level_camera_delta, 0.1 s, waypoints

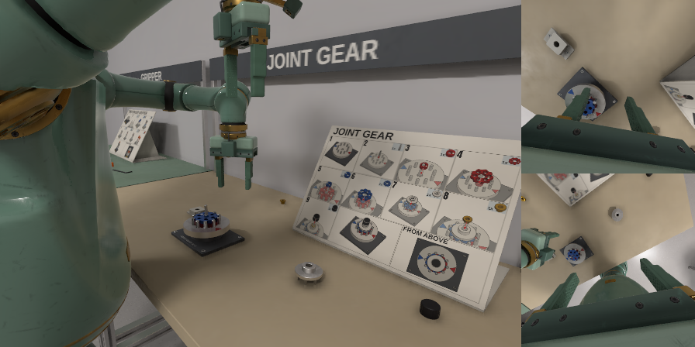R -29 -13 531, 0 100 0, 41 0 -91, 110. L -67 213 748, 0 100 0, 97 0 -26, 63. Base. Camera 338, 0 24 97, 100 0 0

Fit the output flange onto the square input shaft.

R500500497 L502501497 B500500500
